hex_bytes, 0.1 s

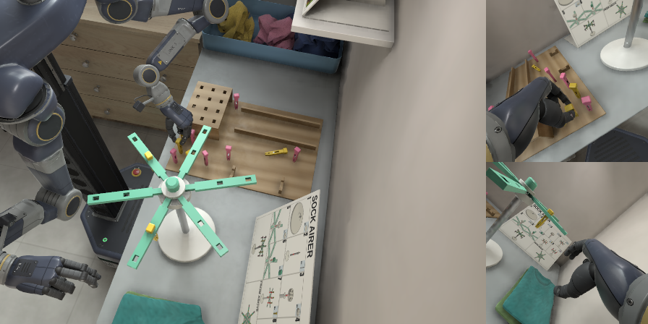R -331 844 188, 56 81 -17, 82 -57 0, 70, tips 15 4 125, 24 89 126, 6 89 125, -10 40 66, -21 39 60. L -183 1028 693, -9 97 -25, -94 0 33, 4, tips 15 -33 125, 16 -58 126, 7 -44 68, -10 -40 60, -21 -39 55. Base. Camera 1893, 3 86 51, 100 -3 0

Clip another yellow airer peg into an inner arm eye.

80080080080080080043880080080080080080080080080080080080080080080080A8007DB800800800FFF8008008008008008008017FF7E98007F47FB7FD7F37F1800800800
